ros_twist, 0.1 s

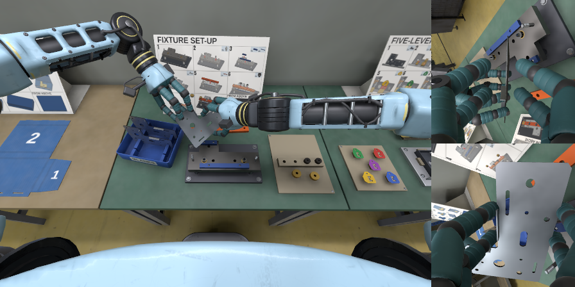R 485 16 176, 51 63 -58, -38 -44 -81, 56, tips 18 -11 133, 19 61 129, -19 61 130, -19 -13 133. L 456 96 216, -46 -54 -71, 46 54 -71, 25, tips 19 21 131, 19 -20 131, -19 -20 131, -19 21 131. Base. Head 0 58. Camera 123 0 588, 52 0 -85, 0 -100 0

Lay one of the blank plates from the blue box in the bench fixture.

right_twist: {linear: {x: -0.030, y: -0.029, z: -0.050}, angular: {x: 0.00, y: 0.00, z: 0.00}}
right_gripper: {position: 0.042}
right_thumb: {thumb_x: 0.000, thumb_y: 0.000, thumb_z: 0.000}
right_index: {index_x: 0.000, index_y: 0.000, index_z: 0.000}
right_middle: {middle_x: 0.000, middle_y: 0.000, middle_z: 0.000}
right_ring: {ring_x: 0.000, ring_y: 0.000, ring_z: 0.000}
left_twist: {linear: {x: 0.043, y: 0.062, z: 0.064}, angular: {x: 0.00, y: 0.00, z: 0.00}}
left_gripper: {position: 0.025}
left_thumb: {thumb_x: 0.000, thumb_y: 0.000, thumb_z: 0.000}
left_index: {index_x: 0.000, index_y: 0.000, index_z: 0.000}
left_middle: {middle_x: 0.000, middle_y: 0.000, middle_z: 0.000}
left_ring: {ring_x: 0.000, ring_y: 0.000, ring_z: 0.000}
cmd_vel: {linear: {x: 0.000, y: 0.000}, angular: {z: 0.00}}
head: {pan: 0.00, tilt: 0.00}
